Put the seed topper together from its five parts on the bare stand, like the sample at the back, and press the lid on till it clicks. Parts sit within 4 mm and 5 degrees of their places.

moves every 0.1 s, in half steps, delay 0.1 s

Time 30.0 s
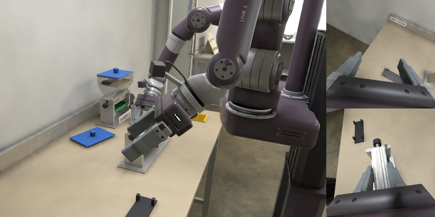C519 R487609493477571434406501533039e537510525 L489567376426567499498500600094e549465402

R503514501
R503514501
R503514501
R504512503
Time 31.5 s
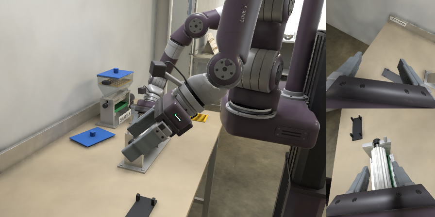C519 R487615493477571434406500533060e536514525 L489567376426567499498500600094e549465402

hold
R503474501 L496506522500508500500
R503448501 L485514546500518500497
R502418504500502500500 L476522571500526500500
R506406512500506500500 L469528590500534500500
R516422539500516500500 L467530602500538500500
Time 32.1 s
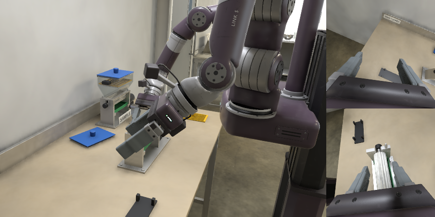C519 R487605493476572434406500534060e539506524 L485570385426567507509500600091e546467402

R528450569498528501500 L468530608500538500496
R534468584498536501500 L467526611500538500500
R538476588497540499500 L470524612500538500500
R540480587497540499500 L472522613500536500500
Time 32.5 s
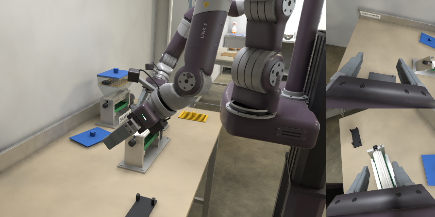C519 R491593505464571440414499551060e549495529 L478576406431568526535500594087e536471405

R542480586500538500500 L472518613502536499496
R543480584500538500500 L477516613502534499500
R544480583500538500500 L479516614501534502500
R549480583500540500500 L483514616501534502500
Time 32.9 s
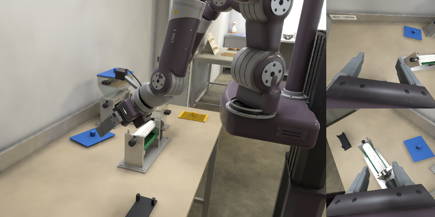C519 R499588523448570451431500573060e561489534 L471581429441569542557500582083e527475412

R552480584500540500500e546472515 L487512616500532500497e479512529
R553480583500540500500 L491512615502532499500
R554480580500540500500 L496512616502532499500
R555480577500540500500 L501512616501530502500
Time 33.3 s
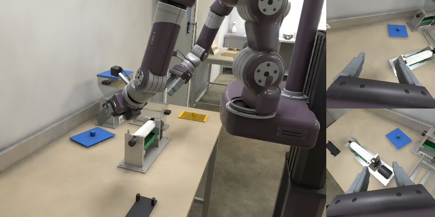C519 R510584541436569468455500589060e571484537 L468585453452569554575500566080e520480423

R559480576500540500500 L505510616501530502497
R561480575500540500500 L509510614500530500500
R563480576500540500500 L513510614500530500500
R564480573500538500500e522492495 L520510613501528502500e476516564
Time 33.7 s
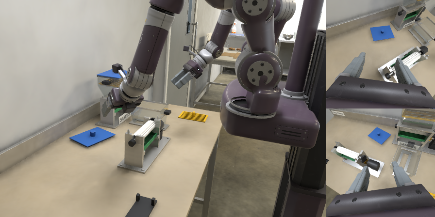C519 R521580557428568487482500598060e581480536 L468588477465570563587500549077e516484435

R565478570502540499500 L524512613503528501497
R566478567502540499500 L528512612502528499500
R569480566500540500500 L533512609500528500500
R570480563500540500500 L538510606500528500500
